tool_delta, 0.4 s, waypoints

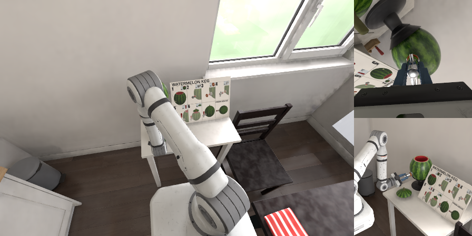R -129 671 579, -17 0 99, -85 -50 -15, 25. Base. Head -10 50. Camera 837, 0 76 64, 100 0 0

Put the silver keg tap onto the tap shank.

R501501501500500555475
